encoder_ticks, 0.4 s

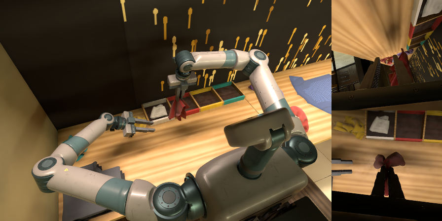R joints 103 19 -82 103 94 -99 92, 582 -23 353, 19 -2 -98, -13 -99 0, 9. L joints 85 56 -101 102 145 -45 88, 572 140 203, -5 -86 -51, 97 -16 18, 35. Torso joints 736. Base. Camera -118 326 1097, 63 -25 -73, -37 -93 -1
3219,2263,1117,3220,3114,918,3091,9,3016,2687,901,3211,3695,1533,3052,35,736,0,0,2048

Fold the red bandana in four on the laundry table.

3217,2263,1116,3221,3113,919,3092,5,2990,2691,923,3235,3691,1585,3211,35,737,0,0,2048
